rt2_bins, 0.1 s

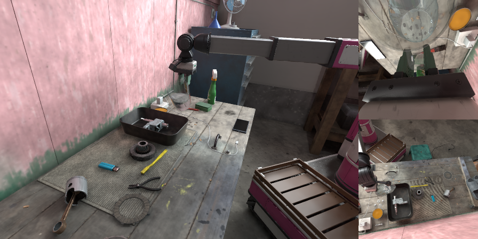R 767 -498 736, -5 -5 -100, 71 -70 0, 22. Camera 1130 352 997, -34 -83 -45, -93 35 5

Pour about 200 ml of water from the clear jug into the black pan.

0 131 131 129 119 139 128 254
